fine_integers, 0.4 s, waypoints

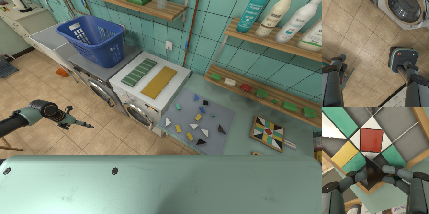R 39 -731 30, 0 0 -100, 56 -83 0, 28, tips 0 -24 129, 12 21 130, -12 21 130. L 345 511 158, 0 0 -100, 0 -100 0, 126, tips 0 75 145, 12 -74 147, -12 -74 147. Base. Camera 117 -1 801, 50 0 -87, 0 -100 0
3936,-73143,3021,-29988,-9245,19,2802,0,-2408,12921,1151,2149,13042,-1152,2059,13026,34479,51074,15772,31401,-11,-26,12610,0,7513,14545,1152,-7408,14653,-1151,-7408,14653,0,0,0

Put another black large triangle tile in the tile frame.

1796,-74492,2866,-30400,-7922,32,1366,0,-2155,12885,1151,1820,12923,-1152,1800,12993,34489,51082,15765,31400,-12,-18,12610,0,7516,14544,1152,-7410,14652,-1152,-7410,14652,36,29,0
